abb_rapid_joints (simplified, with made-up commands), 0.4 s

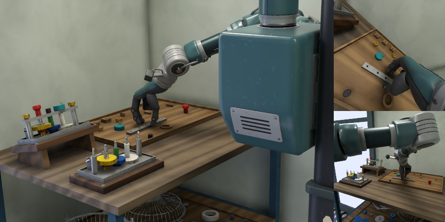R joints 103 54 -122 95 -117 40 -125, 626 -246 29, 1 0 -100, 100 5 1, 33, tips 15 23 124, 24 71 125, 6 71 125, -10 41 66, -22 39 59. Torso joints 628. Camera -471 956 518, 62 -74 -27, -77 -64 -3
MoveAbsJ [102.5,53.7,-122.1,94.8,-116.7,40.4,-125.2], v10, fine, tool0;
g_MoveTo 33.1;
Set_thumb [15.2,22.9,124.1];
Set_index [23.7,70.9,125.3];
Set_middle [5.9,71.2,125.2];
Set_ring [-10.1,40.6,66.0];
Set_little [-21.7,38.9,59.4];
Set_torso [628.2];

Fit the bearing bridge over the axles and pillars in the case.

MoveAbsJ [102.0,53.9,-122.1,94.9,-117.5,40.2,-124.6], v20, fine, tool0;
g_MoveTo 33.3;
Set_thumb [15.5,23.0,124.0];
Set_index [23.7,70.5,125.2];
Set_middle [5.9,71.3,125.2];
Set_ring [-10.1,40.6,65.5];
Set_little [-21.5,38.8,59.4];
